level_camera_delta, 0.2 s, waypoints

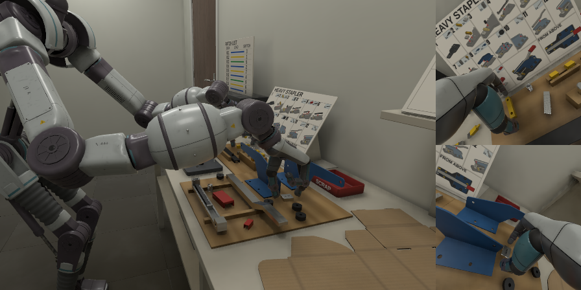R 195 352 696, 0 100 0, 99 0 16, 27, tips 21 26 153, 22 91 155, 9 54 93. L 114 352 1176, 0 100 0, -96 0 -29, 47, tips 21 -11 153, 21 -104 155, 9 -54 93. Camera 385, 0 30 96, 100 0 0

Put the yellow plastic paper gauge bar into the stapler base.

R500507500500500500501t500500500i500500500m500500500 L500506500500500500499t500500500i500500500m500500500
